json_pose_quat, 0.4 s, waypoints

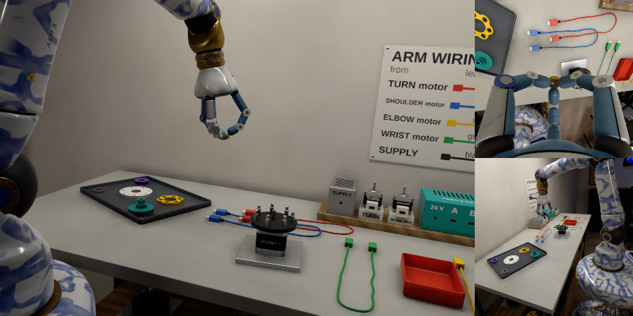R 411 -294 210, 3 -23 -97, -74 -66 14, 14, tips 0 -15 132, 13 8 132, -12 7 132. Base. Camera -427 -305 346, 98 -2 -21, -1 -100 6
{"arm": {"position": [0.411, -0.294, 0.210], "rotation": [0.101, 0.908, -0.402, 0.060], "gripper": 0.014, "thumb": [0.000, -0.015, 0.132], "index": [0.013, 0.008, 0.132], "middle": [-0.012, 0.007, 0.132]}, "base": [0.000, 0.000, 0.000]}

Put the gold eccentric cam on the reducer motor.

{"arm": {"position": [0.359, -0.347, 0.174], "rotation": [0.058, 0.809, -0.584, 0.025], "gripper": 0.000, "thumb": [0.000, -0.012, 0.130], "index": [0.010, 0.006, 0.130], "middle": [-0.008, 0.005, 0.130]}}
